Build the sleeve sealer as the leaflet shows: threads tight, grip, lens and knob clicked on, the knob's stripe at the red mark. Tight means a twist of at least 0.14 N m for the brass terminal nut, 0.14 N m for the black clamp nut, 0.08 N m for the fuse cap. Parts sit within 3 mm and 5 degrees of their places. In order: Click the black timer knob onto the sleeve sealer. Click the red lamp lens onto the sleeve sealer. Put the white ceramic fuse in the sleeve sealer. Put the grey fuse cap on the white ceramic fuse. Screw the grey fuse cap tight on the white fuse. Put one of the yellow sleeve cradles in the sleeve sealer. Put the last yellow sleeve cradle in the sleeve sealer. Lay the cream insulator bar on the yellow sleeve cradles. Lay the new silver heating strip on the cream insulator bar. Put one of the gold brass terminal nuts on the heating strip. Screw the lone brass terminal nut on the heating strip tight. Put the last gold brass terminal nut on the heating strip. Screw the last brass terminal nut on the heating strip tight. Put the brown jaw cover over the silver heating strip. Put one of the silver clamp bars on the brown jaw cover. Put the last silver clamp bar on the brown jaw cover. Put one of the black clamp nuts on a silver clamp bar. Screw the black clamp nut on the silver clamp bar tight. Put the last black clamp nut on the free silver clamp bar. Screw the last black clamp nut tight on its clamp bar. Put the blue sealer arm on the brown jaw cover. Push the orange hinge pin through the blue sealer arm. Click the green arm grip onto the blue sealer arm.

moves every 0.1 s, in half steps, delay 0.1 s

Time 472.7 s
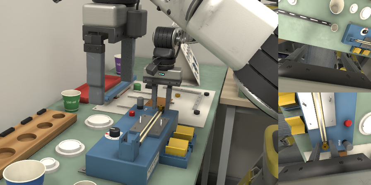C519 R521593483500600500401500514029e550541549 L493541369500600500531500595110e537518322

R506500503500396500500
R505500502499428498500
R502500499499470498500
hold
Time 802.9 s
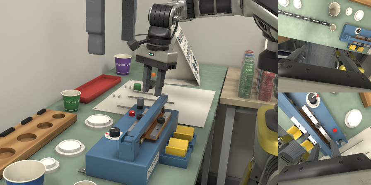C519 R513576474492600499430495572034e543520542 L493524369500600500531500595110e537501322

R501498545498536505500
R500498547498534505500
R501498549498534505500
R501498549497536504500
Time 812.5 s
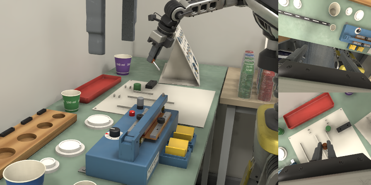C519 R515573561466591523552498585016e600507570 L493524369500600500531500595110e537500322

R502494440504454486500
R504494439504454486500
R503494437502454487500e473486496
R502494440502454487500
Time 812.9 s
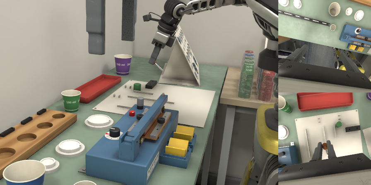C519 R515572548469594514520492598016e597506570 L493524369500600500531500595110e537500322

R501494443502452487500
R503494442502452487500
R503496442502454487500
R505496441504454486500
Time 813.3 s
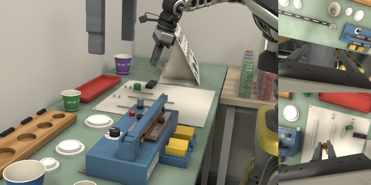C519 R516570535474596506484490598016e590504569 L493523369500600500531500595110e537501322

R504494439504454486500
R504494439502454487500
R506496443502454487500
R506498443502454487500e450484483
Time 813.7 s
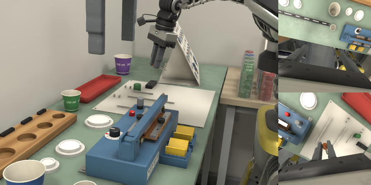C519 R517569522482598501451490587016e581502567 L493524369500600500531500595110e537501322

R504496444502454487500
R504496444502454487500
R506498443502454487500
R506496443502454487500
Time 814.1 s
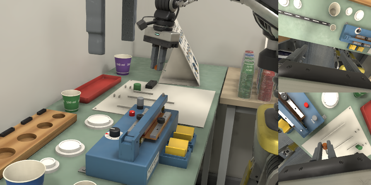C519 R518569508493600499421495561016e567499562 L493524369500600500531500595110e537500322

R506496443503454489500
R503500433505454497500
R501504425505452504500e443490456
R501508420505452509500
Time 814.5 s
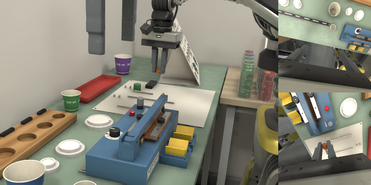C519 R519568497498600500406498535016e558498556 L493524369500600500531500595110e537500322

R503508419504454512500
R503508415503454514500
R503508415502454512500
R502508418504454512500
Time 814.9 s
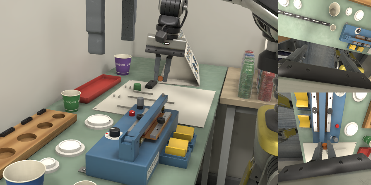C519 R519570480490599502400490501016e546497545 L493523369500600500531500595110e537500322

R503510419504454512500
R503510419504454512500e458498429
R500510419504454512500
R500508419505452513500
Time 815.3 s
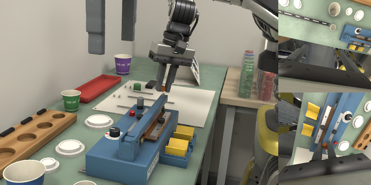C519 R520572462482598500407483467016e535497531 L493524369500600500531500595110e537500322

R502510418504452512500
R501510420504454512500
R500512419502454512500
R499518412494458519500
